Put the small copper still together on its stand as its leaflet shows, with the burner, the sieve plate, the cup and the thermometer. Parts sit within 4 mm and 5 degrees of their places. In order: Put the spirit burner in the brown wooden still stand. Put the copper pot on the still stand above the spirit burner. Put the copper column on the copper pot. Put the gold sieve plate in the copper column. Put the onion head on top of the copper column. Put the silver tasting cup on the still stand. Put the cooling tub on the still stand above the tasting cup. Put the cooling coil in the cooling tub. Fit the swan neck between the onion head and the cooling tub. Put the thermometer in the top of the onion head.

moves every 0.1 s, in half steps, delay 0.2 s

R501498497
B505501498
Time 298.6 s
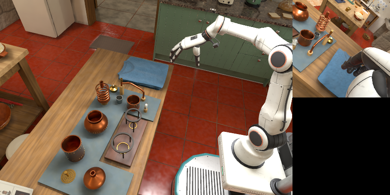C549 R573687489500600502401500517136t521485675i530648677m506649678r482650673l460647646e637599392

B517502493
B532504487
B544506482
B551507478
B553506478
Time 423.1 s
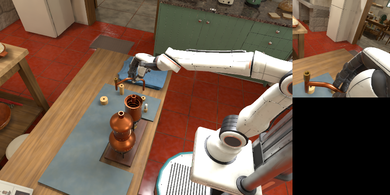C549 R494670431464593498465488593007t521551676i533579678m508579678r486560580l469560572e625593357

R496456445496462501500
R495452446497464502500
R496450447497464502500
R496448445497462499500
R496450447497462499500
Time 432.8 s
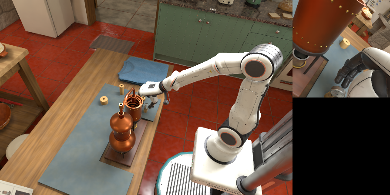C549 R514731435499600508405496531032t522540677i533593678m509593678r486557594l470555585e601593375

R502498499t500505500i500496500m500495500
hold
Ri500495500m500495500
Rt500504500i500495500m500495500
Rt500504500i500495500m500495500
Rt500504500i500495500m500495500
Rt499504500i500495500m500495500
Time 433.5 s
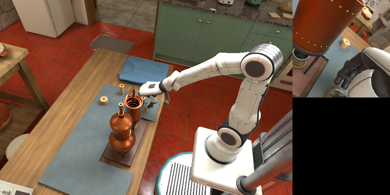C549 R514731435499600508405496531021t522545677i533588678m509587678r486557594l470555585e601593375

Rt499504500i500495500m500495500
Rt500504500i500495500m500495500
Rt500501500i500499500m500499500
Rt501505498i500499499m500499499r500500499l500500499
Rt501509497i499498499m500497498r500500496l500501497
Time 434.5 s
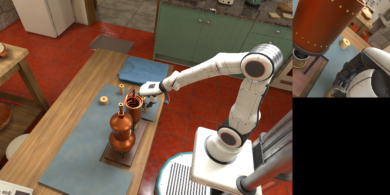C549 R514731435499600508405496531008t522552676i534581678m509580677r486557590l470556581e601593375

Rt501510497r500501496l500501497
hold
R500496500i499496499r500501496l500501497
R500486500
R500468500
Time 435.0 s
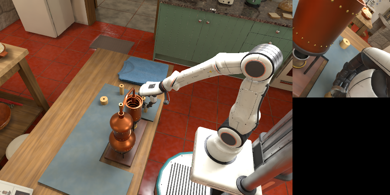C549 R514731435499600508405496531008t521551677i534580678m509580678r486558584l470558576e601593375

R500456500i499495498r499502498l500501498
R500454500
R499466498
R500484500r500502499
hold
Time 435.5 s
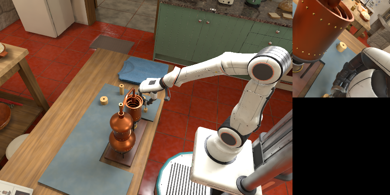C549 R514723435498600508405496531008t522551676i533580678m509580678r486560580l469559572e605592370

hold
hold
R500488500
R501474502
R503452501
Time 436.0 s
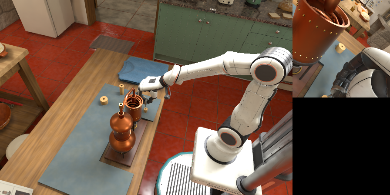C549 R514721435499600508405496531008t522551676i533581678m509580678r486561579l469560572e606592369

R503430501
R502410496
R502400492
R501396480
R500398468
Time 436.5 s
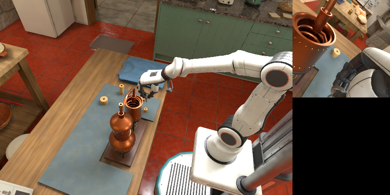C549 R514706435498600508405496531008t522551676i533580678m509580678r486561579l469560572e614592362

R500406454
R497414442
R497422427
R499428416
R500432411
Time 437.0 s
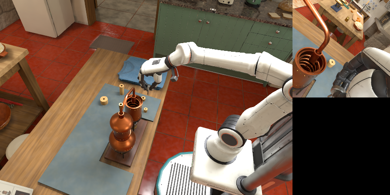C549 R514680425498600509405495531008t522551676i533580678m509580678r486561579l469560572e627594351

R496432408
R487434412
R476436415
R465438420498498501500
R456440428
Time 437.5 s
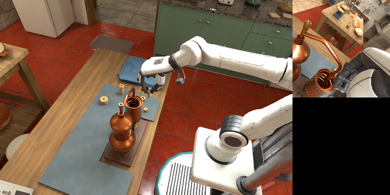C549 R513661402498600509405495532008t522551676i533580678m509580678r486561579l469560572e643598349

R445442433
R436446437
R430448439
R426446441
R436452452
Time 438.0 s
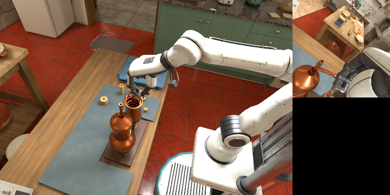C549 R500645382498600509405495531008t522551676i533580678m509580678r486561579l469560572e638595360

R450460461
R468472474
R481482486
R494492494
R500496500
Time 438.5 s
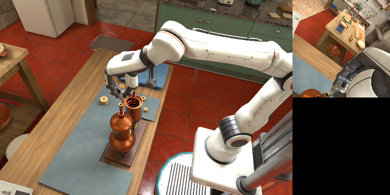C549 R484633369498600509405495531008t522551676i533580678m509580678r486561579l469560572e621592363

hold
hold
hold
hold
R504498502
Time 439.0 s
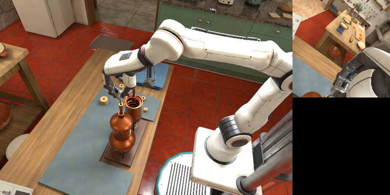C549 R483632368498600509405495531008t522551676i533580678m509580678r486561579l469560572e620592363

hold
R502498503
hold
R501500502
hold
R503504501
R501512502
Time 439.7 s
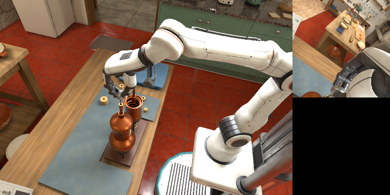C549 R483632369497600508405495531008t522551676i533580678m509580678r486561579l469560572e620592363

R502522503503500501500
R502530503
R502526503
R502520503
R502512503
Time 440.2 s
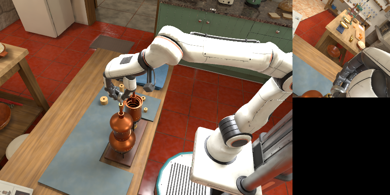C549 R483637369497599510405494531008t522551676i533580678m509580678r486561579l469560572e621592363

hold
Ri500496499m499494497
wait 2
Rt500505499i499498500m500497499
Rt499500500i499500500m501500500
Rt500499500i500501500m500501500
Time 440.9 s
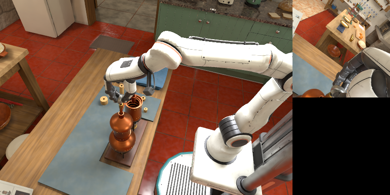C549 R483640369497599510405494531007t522551676i534580678m509580678r486561579l469560572e622592363

Rt500499500i500502500m500502500
Rt500498500i500502500m500503500
Rt500497500i500503500m500503500
Rt500496500i500504500m500505500r500497504l501498504
Rr500498504l500498504
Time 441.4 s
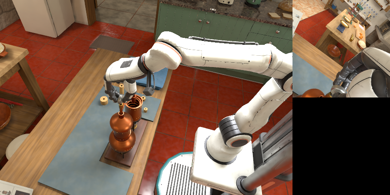C549 R483640369497599510405494531012t521549677i534583678m509582678r486561579l469560572e622592363

Rr500497509l501497508
Rr500500506l500499505
R501494502t500499500i500502500m500502500r500499504
R501486502r500500503l500500502
R501474502t500495500i500505500m500504500r500500503l501500502
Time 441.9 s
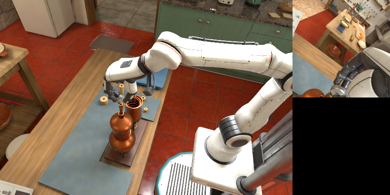C549 R483640369497599510405494531020t521546677i534587678m509587678r486558588l469556579e622592363

R501460502i500505500m500504500r500500503l501500502
R500458500t500496500m500504500r500500503l501500502
R501468502t500497500i500503500m500503500r500499502l500500502
R501484502r500499502
Rl500499502
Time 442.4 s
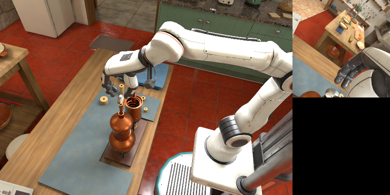C549 R483632369497599510405494531030t521541677i534592678m509592678r486558592l470556582e620592363

hold
Rl501499501
hold
R505498504t500499500i500501500m500501500
R514496510
R526492521t500497500i500503500m500503500
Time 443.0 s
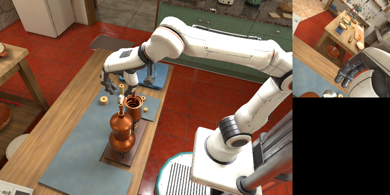C549 R483630370497599510405494531033t521539677i534594678m509594678r486557594l470555585e619592363

R541488533
R556484544t501495500i500504500m500504500
R574482552m500503500
R575480551t500496500i500504500m500504500
R566482545t500497500m500503500
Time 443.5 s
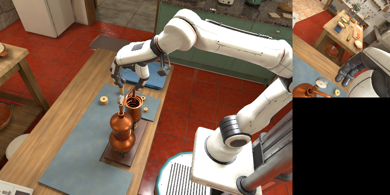C549 R494627378497599510405494531042t521535677i534598678m509598678r486557594l470555585e627593362

R547486534i500503500m500503500
R527490523
R514494514t500499500
hold
hold
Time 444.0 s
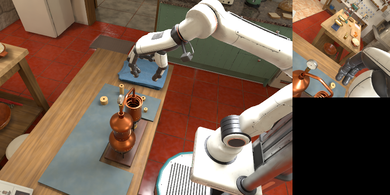C549 R507624387497599509405494531049t521531677i534602678m509602678r486557594l470555585e639596358

hold
hold
hold
hold
hold
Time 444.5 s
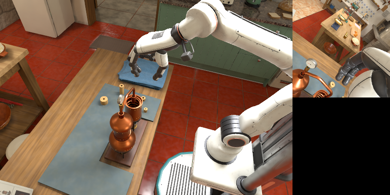C549 R507624387497599510405494531050t521531677i534602678m509602678r486557594l470555585e639596358

hold
hold
hold
hold
hold
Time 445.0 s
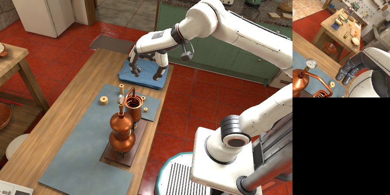C549 R507624387497599510405494531050t521531677i534602678m509602678r486557594l470555585e639596358

done
